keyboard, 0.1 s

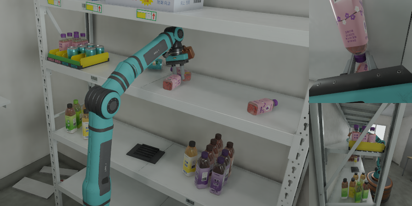R 155 504 1509, 19 96 -18, -84 26 47, 30. Base. Camera 1043, 2 40 92, 100 -5 0

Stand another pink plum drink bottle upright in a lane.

> r10 w5 i1 l3 x29
